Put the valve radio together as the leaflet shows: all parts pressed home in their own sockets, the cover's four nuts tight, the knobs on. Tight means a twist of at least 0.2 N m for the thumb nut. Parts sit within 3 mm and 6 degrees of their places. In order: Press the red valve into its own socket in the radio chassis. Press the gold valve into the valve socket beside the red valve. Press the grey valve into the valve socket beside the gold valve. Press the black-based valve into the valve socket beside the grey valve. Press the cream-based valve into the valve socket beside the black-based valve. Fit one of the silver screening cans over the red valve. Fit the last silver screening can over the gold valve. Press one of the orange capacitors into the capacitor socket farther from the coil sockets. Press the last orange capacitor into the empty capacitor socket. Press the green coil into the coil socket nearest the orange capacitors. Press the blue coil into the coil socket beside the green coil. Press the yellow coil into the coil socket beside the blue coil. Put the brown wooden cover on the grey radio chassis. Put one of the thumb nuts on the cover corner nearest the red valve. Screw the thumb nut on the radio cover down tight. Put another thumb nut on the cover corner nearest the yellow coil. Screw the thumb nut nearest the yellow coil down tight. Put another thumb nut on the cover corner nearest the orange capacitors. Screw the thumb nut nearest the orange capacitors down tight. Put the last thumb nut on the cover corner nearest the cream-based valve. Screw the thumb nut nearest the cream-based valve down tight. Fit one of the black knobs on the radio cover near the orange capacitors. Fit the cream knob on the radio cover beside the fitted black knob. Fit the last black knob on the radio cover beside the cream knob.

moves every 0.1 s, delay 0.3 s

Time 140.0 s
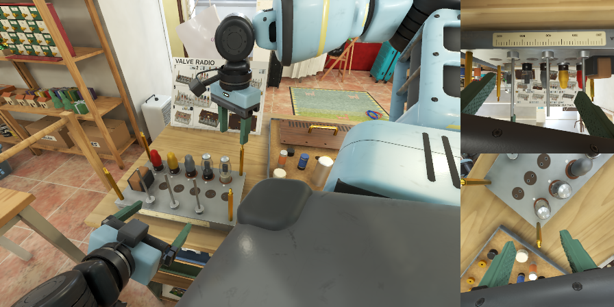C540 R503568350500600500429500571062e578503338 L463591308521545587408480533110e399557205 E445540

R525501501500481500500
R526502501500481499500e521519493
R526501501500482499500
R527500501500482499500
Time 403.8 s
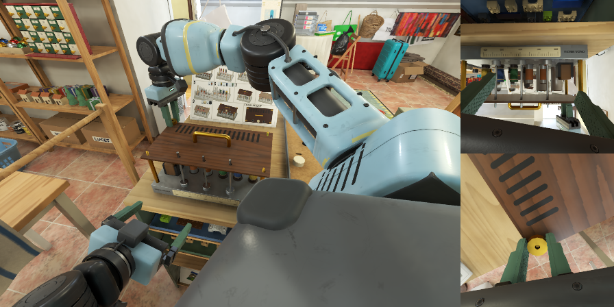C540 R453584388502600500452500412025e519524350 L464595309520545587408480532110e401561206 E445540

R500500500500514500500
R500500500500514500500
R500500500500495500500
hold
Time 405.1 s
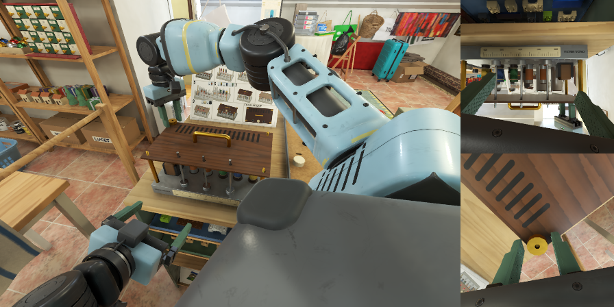C540 R453584388501600499436500423039e518524349 L464595309520545587408480532110e401561206 E445540

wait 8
R500500500500493500500
R500500500500481500500
R500500500500472500500
R500500500500469500500
R500500500500469500500
R500500501500469500500
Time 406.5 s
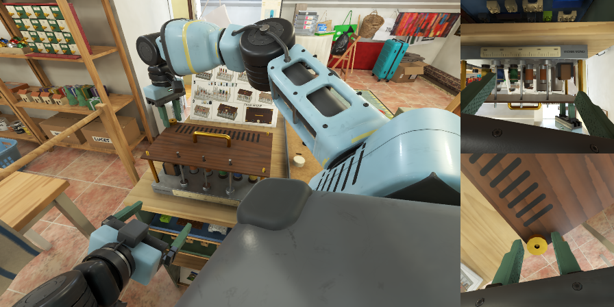C540 R453584388501600499446500416039e518524349 L464595309520545587408480532110e401561206 E445540

R500500501500476500500
R500500500500488500500
hold
hold
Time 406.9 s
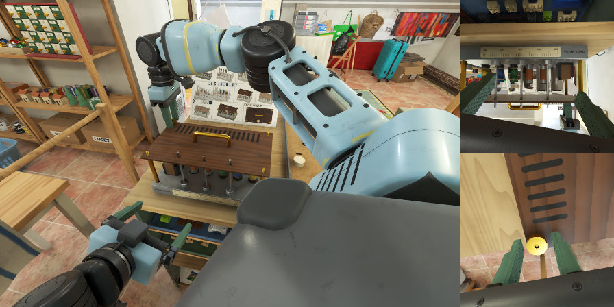C540 R453584388502600500490500401039e519525350 L464595309520545587408480532110e401561206 E445540

hold
hold
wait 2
R500500500500500500493
hold
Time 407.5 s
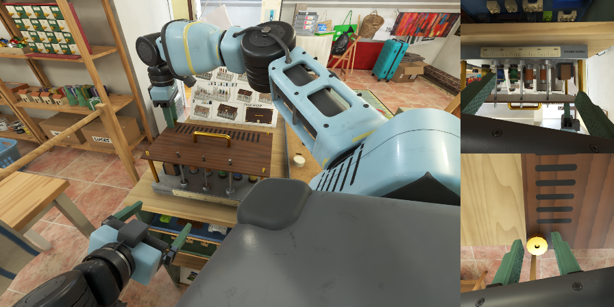C540 R453584388502600500500500400039e519525350 L464595309520545587408480532110e401561206 E445540

R500500500500500500493
R500500500500500500493
R500500500500500500493
R500500500500500500493
hold
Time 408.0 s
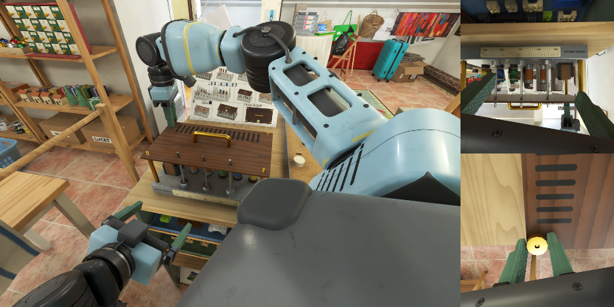C540 R453584388502600500500500400028e519525350 L464595309520545587408480532110e401561206 E445540

R500500500500500500493
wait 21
R500500500500502500500
R500500500500507500500
R500500500500511500500
R500500500500510500500
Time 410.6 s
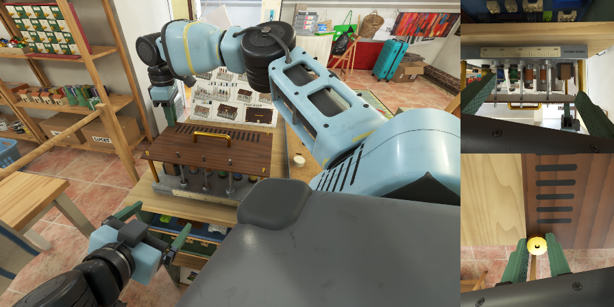C540 R453584388502600500500500400025e519525350 L464595309520545587408480532110e401561206 E445540

R500500500500507500500
R500500500500505500500
R500500500500505500500
R500500500500505500500
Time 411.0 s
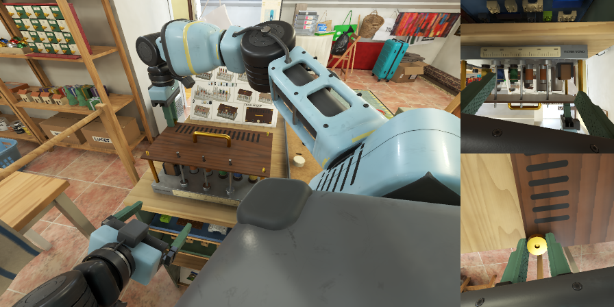C540 R453584388502600500488500401025e519525350 L464595309520545587408480532110e401561206 E445540

R500500500500504500500
R500500500500504500500
R500500500500505500500
R500500500500505500500
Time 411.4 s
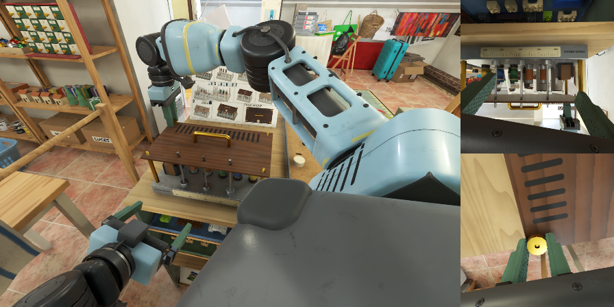C540 R453584388502600500482500402025e519525350 L464595309520545587408480532110e401561206 E445540

R500500500500498500500
hold
hold
hold
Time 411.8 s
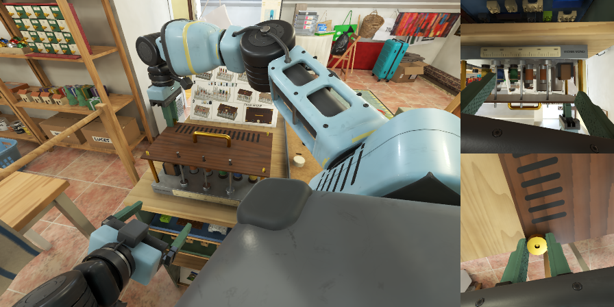C540 R453584388502600500478500403025e519525349 L464595309520545587408480532110e401561206 E445540

hold
R500500500500500500514
hold
hold
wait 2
